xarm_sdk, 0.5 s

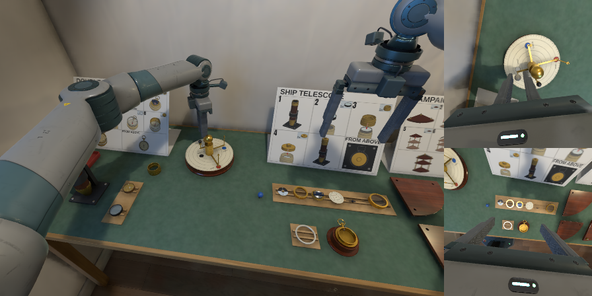R 590 -237 305, 0 0 -100, 0 -100 0, 128. L 781 205 108, 0 0 -100, -86 -50 0, 28. Base. Head 10 42. Camera 139 14 622, 73 13 -67, 17 -99 0
right.set_servo_cartesian([590.3, -237.2, 304.7, 180.0, 0.1, 0.0])
right.set_gripper_position(850)
left.set_servo_cartesian([781.0, 205.0, 108.0, 179.9, 0.1, -59.7])
left.set_gripper_position(188)
base.move(0.0, 0.0, 0.0)
head.move(9.9, 42.0)

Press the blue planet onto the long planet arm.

right.set_servo_cartesian([590.2, -237.3, 304.6, 180.0, 0.1, 0.0])
left.set_servo_cartesian([773.3, 193.2, 158.4, 179.9, 0.2, -59.8])
left.set_gripper_position(228)
base.move(0.0, -0.1, 0.0)
head.move(9.8, 42.0)
